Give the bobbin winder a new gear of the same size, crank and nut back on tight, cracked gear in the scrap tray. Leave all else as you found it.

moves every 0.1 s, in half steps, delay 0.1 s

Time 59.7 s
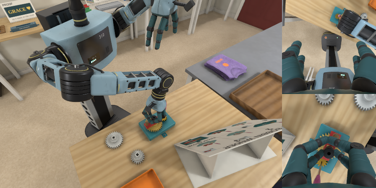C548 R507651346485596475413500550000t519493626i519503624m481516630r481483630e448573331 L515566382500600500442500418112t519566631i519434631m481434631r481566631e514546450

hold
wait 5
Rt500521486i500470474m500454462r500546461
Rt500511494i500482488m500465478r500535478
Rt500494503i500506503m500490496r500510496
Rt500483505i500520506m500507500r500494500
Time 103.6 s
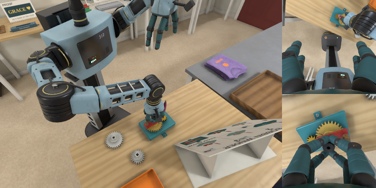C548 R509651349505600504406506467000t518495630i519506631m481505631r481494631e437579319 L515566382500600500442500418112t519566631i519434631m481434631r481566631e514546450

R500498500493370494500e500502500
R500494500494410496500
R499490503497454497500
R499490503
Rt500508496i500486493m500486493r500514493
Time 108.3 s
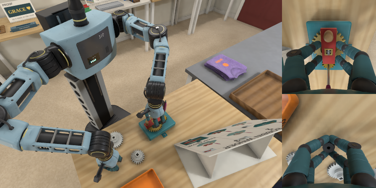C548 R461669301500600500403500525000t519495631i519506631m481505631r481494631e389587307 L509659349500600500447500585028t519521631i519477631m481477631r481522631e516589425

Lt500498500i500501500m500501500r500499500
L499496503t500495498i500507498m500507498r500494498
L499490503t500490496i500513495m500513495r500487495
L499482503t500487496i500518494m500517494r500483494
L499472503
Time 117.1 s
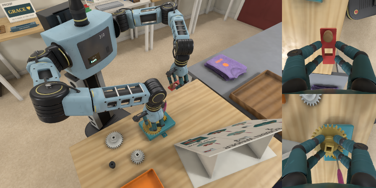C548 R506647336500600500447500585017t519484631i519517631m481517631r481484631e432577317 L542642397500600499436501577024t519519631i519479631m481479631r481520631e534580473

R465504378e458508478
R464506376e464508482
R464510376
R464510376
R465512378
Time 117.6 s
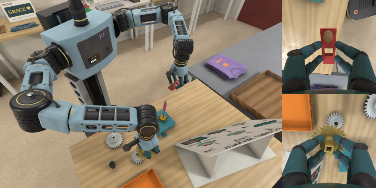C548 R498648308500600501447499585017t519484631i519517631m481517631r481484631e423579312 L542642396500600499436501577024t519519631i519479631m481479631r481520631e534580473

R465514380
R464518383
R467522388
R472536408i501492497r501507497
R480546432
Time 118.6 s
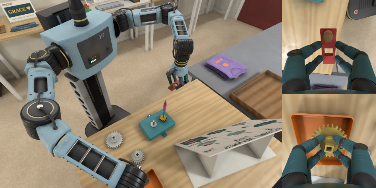C548 R488659272500600501447499585017t519484631i519517631m481517631r481484630e423588311 L542642396500600500436500577024t519519631i519479631m481479631r481520631e534580473

R498500501
R499514498
R498530496t499506498i501492498m501491497r501507498
R499540498i501492498m501491497r501507498
R498540501i501492498m501491497r501507498
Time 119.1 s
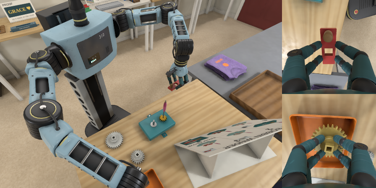C548 R488662271500600500447499585017t519484631i519517631m481517631r481484630e424590312 L542642396500600500436501577024t519519631i519479631m481479631r481520631e534580473

R499532503i501491497m501491497r501507498
R497524503i501491497m501491497r501507498
Ri501492497m501491497r501507498
R499504503i501492497m501491497r501507498
Ri502492497m502491497r502507498
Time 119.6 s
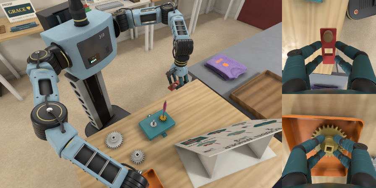C548 R488669271500600500447500585017t519484631i519517631m481517631r481484630e426594313 L542642396500600500436500577024t519519631i519479631m481479631r481520631e534580473

R499498503i502492497m502491496r502507497
Ri502492497m502491496r502507497
Ri502492497m502491496r502507497
Ri502492497m502491497r502506498
R497496503i502492497m502491497r502506498
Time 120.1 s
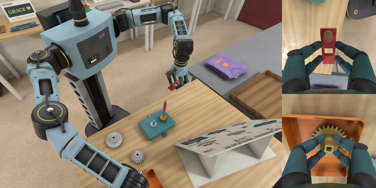C548 R488669271500600500447500585017t519484631i519517631m481517630r481484630e426594313 L542642396500600500436500577024t519519631i519479631m481479631r481520631e534580473

R498496505i502492497m502491497r502506498
Ri502492497m502491497r502507498
Ri502492497m502491497r502507498
Ri502492498m502491497r502507498
Ri502492498m502491497r502507498
R497498503i502492498m502491497r502507498
Rt499503499i501496499m501496499r501503499
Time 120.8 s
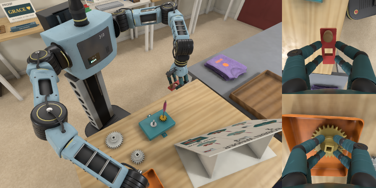C548 R488669271500600500447500585017t519484631i519517631m481517630r481484630e426594313 L542642396500600500436500577024t519519631i519479631m481479631r481520631e534580473

Rt500499500i500500499m500499500r500499500
Rt500498500i500502500m500502500r500498500
Rt500496500i500504500m500504500r500496500
Rt500490500i500510500m500510500r500490500
Rt500490500i500510500m500511500r500488500
Rt499493500i500507500m500506500r500493500
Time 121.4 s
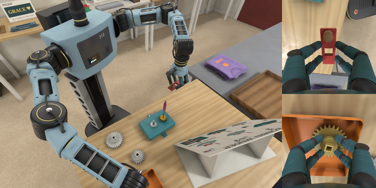C548 R488669272500600500447500585026t519479631i519521631m481521631r481480631e426593313 L542642396500600500436500577024t519519631i519479631m481479631r481520631e534580473

Rt499498500i500502500
R499490503
R497476503
R495458509 Lt500491498i500517494
R489442520
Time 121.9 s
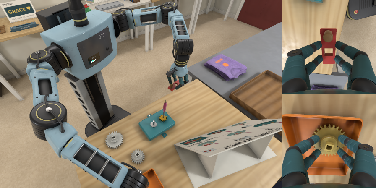C548 R488667272500600500447500585038t518473631i519527631m481527631r481472631e426593312 L542642396500600500436500577024t519519631i519479631m481479631r481520631e534580473

R477442544
R461452577e425454477
R448466604
R440476620
R437482626
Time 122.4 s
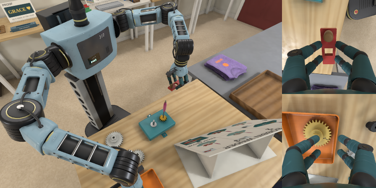C548 R483657283500600499447501585038t518473631i519527631m481527631r481472631e412584308 L542642396500600500436500577025t519520631i519479631m481479631r481520631e534580473

R437486626
R437486626
R437486626
R437486626
R437488626
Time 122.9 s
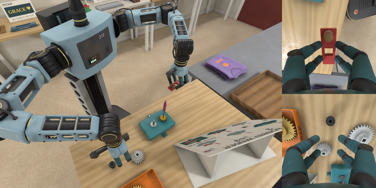C548 R470653309501600499447502585038t518473631i519527631m481527631r481472631e395582307 L542642396500600500436500577025t519520631i519479631m481479631r481520631e534580473

R445500614e475498502
R456522592503498501500
R468530563
R482524536
hold
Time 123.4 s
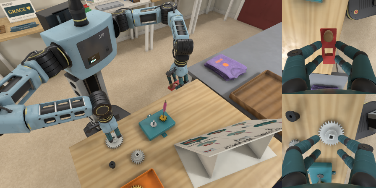C548 R459655332501600499446501584038t518473631i519527631m481527631r481472631e389582307 L542642397500600500436500577025t519520631i519479631m481479631r481520631e534580473

hold
hold
hold
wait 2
R500500500
hold
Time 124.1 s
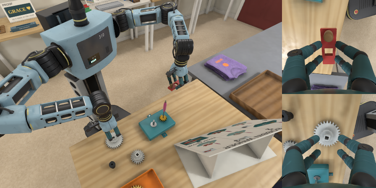C548 R459656333500600500446500584038t518473631i519527631m481527631r481472631e389583307 L542642396500600500436500577025t519520631i519479631m481479631r481520631e534580473

R500500500
hold
hold
R502520499t500503499i500496499m500497500r500502500
R505542496t500506499i500491498m500492499r500508499
R504558494t500502499i500497499m500498500r500502500
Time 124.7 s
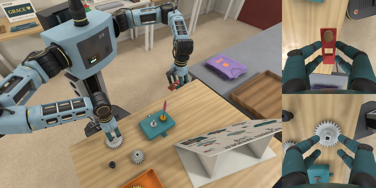C548 R459658333500600500446500584035t518474631i519525631m481526631r481473631e389583307 L542642396500600500436501577025t519520631i519479631m481479631r481520631e534580473

R502558495t500505499i500493499m500494499r500507499
R499548498t500498501i500504501m500502501r500498501
R498534501
R499518503r500497501
R499508503m500502500
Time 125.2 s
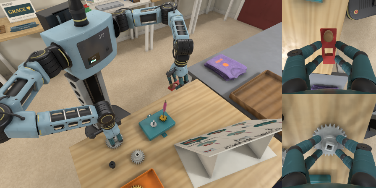C548 R460669332500600500446500584032t518476631i519524631m481524631r481476631e393586307 L542642396500600500436501577025t519520631i519479631m481479631r481520631e534580473

hold
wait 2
Rt500506500i500495500m500495500r500505500 Lt500490497
hold
Rt500506500r500505500
Rt500506500i500495500m500495500r500505500
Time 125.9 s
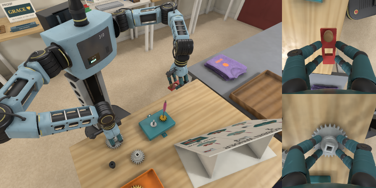C548 R460670332500600500446500584027t518479632i519522631m481522631r481478631e393587306 L542642396500600500436500577025t519520631i519479631m481479631r481520631e534580473

Rt500506500i500495500m500495500r500505500
Rt500501499i500495500m500495500r500505500
R498496501i500501500m500501500r500505500
R498494501m500501500r500502500
R498488501t500506498i500495498m500495498r500504498
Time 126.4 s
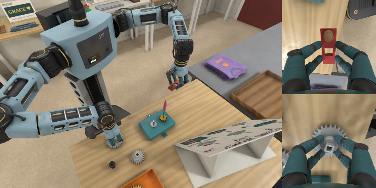C548 R460670332500600500446500584020t518482631i519519631m481518631r481484631e393587306 L542642396500600500436500577025t519520631i519479631m481479631r481520631e534580473

R499482503t500508498i500491497m500491497r500507497
R499474503
R499468503t500505499
R499464503t500505499i500491498m500492498
R498460501t500506498i500490497m500491497r500507497e499484503
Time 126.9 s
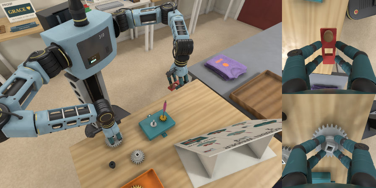C548 R460666332500600500446500584017t519485630i519518631m481517631r481486630e392586307 L542642396500600500436500577025t519520631i519479631m481479631r481520631e534580473

R500466500t500507498i500490497m500490497r500508497
R498478501i500490497
R499492503
hold
hold
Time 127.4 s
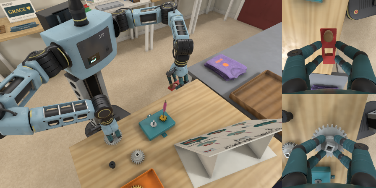C548 R460660332500600500446500584017t519485631i519518631m481517631r481486630e390584307 L542642396500600500436500577025t519520631i519479631m481479631r481520631e534580473

R526490511500496500500
R552480520500490500500
R581472529498484501500
R595468536498482501500
R605464539498480501500
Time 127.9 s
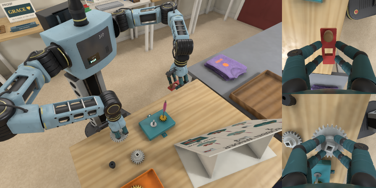C548 R469657335499600500441500581017t519485631i519518631m481517631r481486630e399582307 L542642396500600500436500577025t519520631i519479631m481479631r481520631e534580473

R608462540498480501500
R608462540497478499500e610480535
R608464542499478498500e606482542
R608466540499480498500
R604472537499480498500
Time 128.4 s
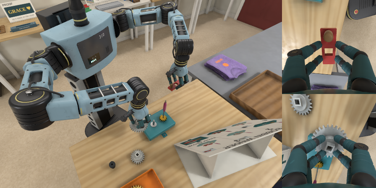C548 R493649343498600499429500570016t519485631i519518631m481516631r481486630e424577313 L542642396500600500436501577025t519520631i519479631m481479631r481520631e534580473

R589492532497482499500
R566514524497484497500
R538518514
hold
hold
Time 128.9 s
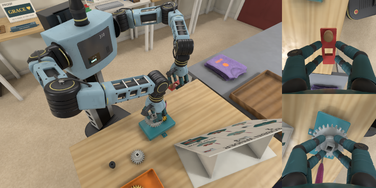C548 R510649349498600497421500562016t519485631i519518631m481516631r481486630e440578322 L542642397500600499436500577025t519520631i519479631m481479631r481520631e534580473

R497500499
hold
hold
R496502502t499508497i501489496m501491497r501507498
R496504500500498500500
R496506500
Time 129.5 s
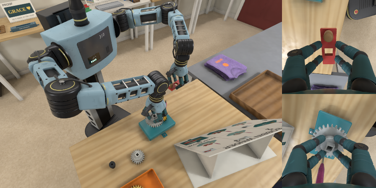C548 R510650349499600497421501562016t519485631i519518631m481516631r481486630e440579322 L542642397500600499436500577025t519520631i519479631m481479631r481520631e534580473

R497506499
R498510501
R498512501
R496516502
R496518502
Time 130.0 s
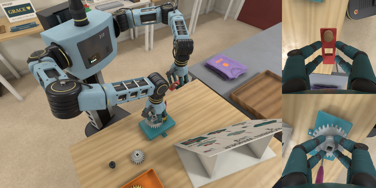C548 R510652349499600497421501561016t519485631i519518631m481516631r481486631e441580322 L542642397500600499436501577025t519520631i519479631m481479631r481520631e534580473

R496518502
R497518499
R497518499
R498518501
hold
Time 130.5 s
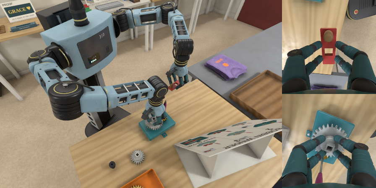C548 R510656349499600497421501561016t519485631i519518631m481516631r481486631e441582322 L542642397500600499436501577025t519520631i519479631m481479631r481520631e534580473

R498504501
Ri501490496m501492497r501506498
hold
Ri501490496m501491497r501506498
Ri501490496m501491497r501506498
Ri501490497m501491497r501506498
R496498500i501490497m501491497r501506498
Ri501490497m501491497r501506498
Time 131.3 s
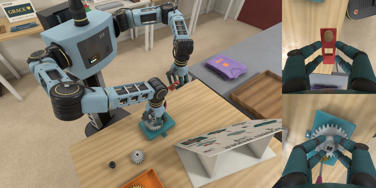C548 R510658349499600497421501561016t519485631i519518631m481516631r481486631e441582322 L542642397500600499436501577025t519520631i519479631m481479631r481520631e534580473

Ri501489496m501491497r501506498
R496498502501498502500i501489496m501491497r501506498
Ri501489496m501491497r501506498
Ri501490496m501491497r501506498
Ri501490496m501492497r501506498
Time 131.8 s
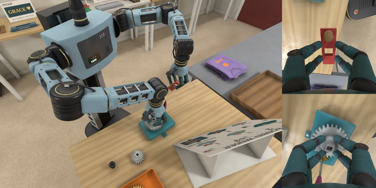C548 R510658349499600497420501560016t519485631i519518631m481516631r481486631e441583322 L542642397500600499436500577025t519520631i519479631m481479631r481520631e534580473

R497500499502502499500i501490497m501492497r501506498
R497502499502506499500i501490497m501492497r501506498 Lt500489496r500485495
R497504499i501490497m501492497r501506498
R496508500i501489496m501491497r501506498
R496510502i501489496m501491497r501506498
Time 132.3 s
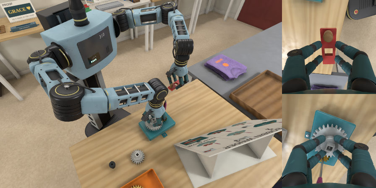C548 R510658349499600498422500562016t519486631i519518631m481517631r481486631e441583322 L542642397500600499436501577024t519519631i519479631m481479631r481520631e534580473

R496512502i501490496m501491497r501506498
R497510499i501490496m501492497r501506498
R497510499i501490497m502492498r501506498
R497508499i502490497m502492497r501506498
Ri502490497m502492497r501506498
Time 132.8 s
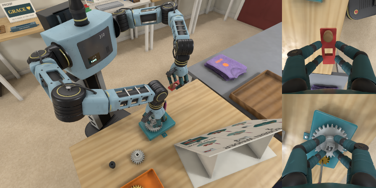C548 R509661349499600498422500562016t519486631i519518631m481517631r481486631e442584322 L542642397500600499436501577024t519519631i519479631m481479631r481520631e534580473

Ri502490496m502491497r501506498
Ri502489496m502491497r501506498
Ri502489496m502491497r501506498
Ri502490496m502491497r501506498
Rt500504499i501495499m501496499r501503499
Rt501500500i500501500m500500501r500500501
Rt500498500i500502500m500502500r500498500
Rt500496500i500504500m500504500r500496500
Rt499489500i500510500m500511500r500488500
Rt499487500i500511500m500512500r500486500
R496500502t500491500i500506500m500512499r500490500
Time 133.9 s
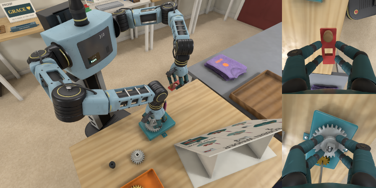C548 R509661349499600498422500562030t519478631i519524631m481522631r481480631e442584322 L542642397500600499436500577024t519519631i519479631m481479631r481520631e534580473

Rt500497500i500501500m500509499r500493500
Rr500499500
Rm500499500
R498492501m500495501 L484500492500502500500
R498476501 L457506479500504500500
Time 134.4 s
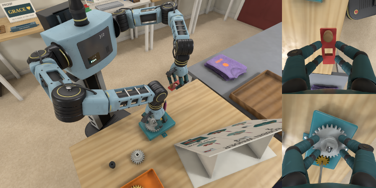C548 R509661349499600498422500562039t519473631i519527631m481532630r481472631e442585322 L542642397500600499436501577024t519519631i519479631m481479631r481520631e534580473

R494458496500498500500 L428510463500506500500
R484442487499494498500 L406514452500506500500
R463446468500488500500 L396516442500508500500e494498433
R439462443502480499500 L391518435500508500500e489498422
R418482422503476501500 L393516430500510500500
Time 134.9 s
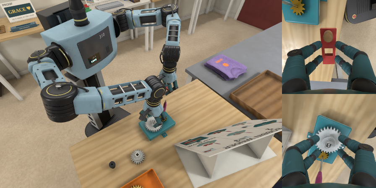C548 R506652346499600498419501559038t519473631i519527631m481527631r481472631e438580320 L525645387500600500440500580024t519519631i519479631m481479631r481520631e533580465

R406496409502472499500e399496449 L396516422498510501500
R402504404501472502500e393498456 L407514413498510501500
R400506405501470502500 L421512405498508501500
R400506405501470502500 L454504396498508501500
R400504405501470502500 L496500391498508501500
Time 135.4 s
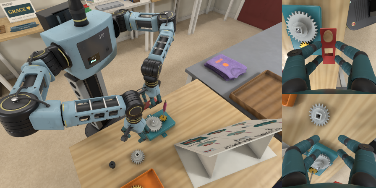C548 R486651326501600499409501540038t519473631i519527631m481527631r481472631e415579309 L505649368500600500446500584024t519519631i519479631m481479631r481520631e528581443

R402506404501472502500 L527506402498508501500
R403508406501472502500 L537522422498508501500
R413520417501474502500 L529530451497506499500
R430536436499476503500 L519522477
R453540459498482501500
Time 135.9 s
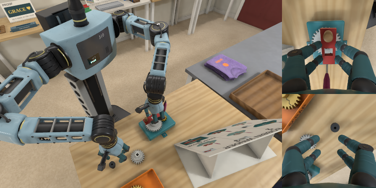C548 R465654305501600501402501520038t519473631i519527631m481527631r481472631e391584307 L509652350499600501450499587024t519519631i519479631m481479631r481520631e517586426

R476526480498490501500 L505500502
hold
hold
hold
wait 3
R500498506 L502498506
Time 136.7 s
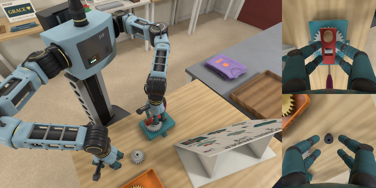C548 R461659301500600500401500514038t519473631i519527631m481527631r481472631e387586307 L509653350500600500451500587024t519519631i519479631m481479631r481520631e517587426

hold
hold
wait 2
L497504503
L496510502
L496514502
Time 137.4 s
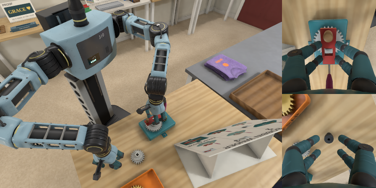C548 R461659301500600500401500514038t519473631i519527631m481527631r481472631e387586307 L510653350500600500451500587024t519519631i519479631m481479631r481520631e517587426

L496514500
L496512502
L496512502
L499512503
L499512503
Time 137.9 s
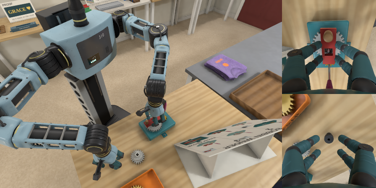C548 R461659301500600500401500514038t519473631i519527631m481527631r481472631e387586307 L509656349500600500450500587024t519519631i519479631m481479631r481520631e516589425

L499512503
L499510503
hold
L500502504
hold
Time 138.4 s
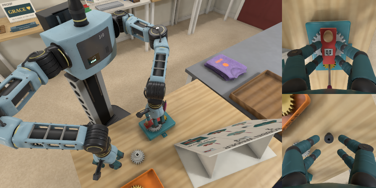C548 R461659301500600500401500514038t519473631i519527631m481527631r481472631e387586307 L509659349500600500451500587024t519519631i519479631m481479631r481520631e516590425

hold
R501498502t500505500i500495500m500495500r500505500 Lt500492497i500513496m500513495r500489496
Lt500497499i500504499m500504499r500496499
Ri500495500m500494500r500505500 L499500503t500501500i500499500m500499500r500501500
Rt500505500i500495500m500494500r500505500 Lt500503500i500497500m500497500r500503500
Ri500495500m500495500r500505500 Lt500505500i500495500m500495500r500505500
Rt500501500i500498500m500498500r500501500 Lt500512500i500489500m500489500r500511500
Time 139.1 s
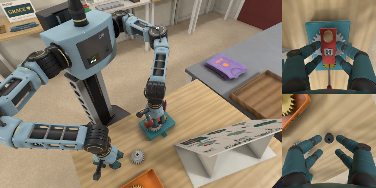C548 R461659301500600500401500514028t519478631i519522631m481522631r481478631e387586307 L509659349500600500451500587028t519521631i519477631m481477631r481522631e516590425

Rt500504499i500493498m500493498r500507498 Lt500509500i500492500m500492500r500509500
Rt500499500i500499500m500499500r500501500 Li500496500m500495500r500506500
Rt500503499i500495498m500494498r500505498 Lr500502500
Rt500506498i500492497m500491497r500508497
R499498503500498500500 L499496503
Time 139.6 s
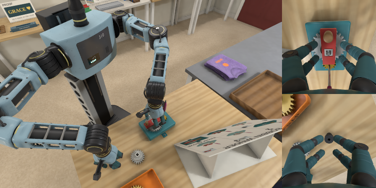C548 R461659301500600500401500514020t519481630i519517630m481516631r481483630e387586307 L509659349500600500451500587046t519531631i519469631m481469631r481531631e516590425

R499502503500484500500i500493498m500494498r500506498 L499484503
R499506503500470500500t500496502i500506503m500508503r500494503e506496500 L498468505
R500510504500460500500i500508503 L495450513
R500510504500458500500 L486440528500498500500
R500510504500458500500m500504501 L470450558
